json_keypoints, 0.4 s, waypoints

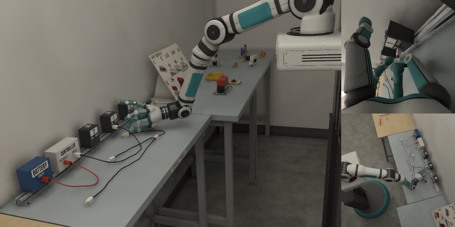R 786 -95 63, 88 48 -8, -32 44 -84, 72, tips 0 -91 147, -13 4 122, 12 16 146, 13 -17 92, -19 -6 146. Base. Camera 179 1300 610, 27 -91 -33, -96 -26 -7
{"arm": {"points": [680.9, -151.7, 72.3, 800.6, -114.8, 101.3, 771.4, -74.4, 23.9], "thumb": [0.0, -91.2, 146.5], "index": [-13.2, 4.1, 122.2], "middle": [11.6, 16.0, 146.5], "ring": [12.6, -17.0, 92.3], "little": [-18.9, -6.4, 146.2]}, "base": [0.0, 0.0, 0.000]}

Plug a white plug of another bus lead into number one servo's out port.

{"arm": {"points": [688.4, -162.4, 82.9, 794.5, -92.6, 103.1, 771.1, -92.3, 13.8], "index": [-14.4, 4.3, 120.9], "middle": [11.4, 16.8, 146.7], "ring": [12.6, -16.7, 93.1], "little": [-19.1, -6.3, 146.2]}}
